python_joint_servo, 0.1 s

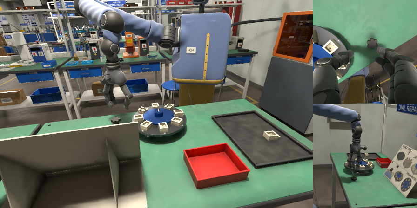R joints 125 49 -125 111 -75 18 -107, 712 -352 116, 0 0 -100, -28 -96 0, 63, tips 0 -44 177, 15 42 178, -15 42 178. Torso joints 553. Camera 1352 16 473, -86 -24 -46, -25 97 -4
arm.servo_j([2.184, 0.857, -2.188, 1.936, -1.311, 0.309, -1.860])
arm.gripper.move(0.063)
arm.move_thumb(0.000, -0.044, 0.177)
arm.move_index(0.015, 0.042, 0.178)
arm.move_middle(-0.015, 0.042, 0.178)
torso.move(0.553)

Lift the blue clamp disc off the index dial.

arm.servo_j([2.180, 0.825, -2.144, 1.947, -1.327, 0.328, -1.668])
arm.gripper.move(0.064)
arm.move_index(0.015, 0.043, 0.178)
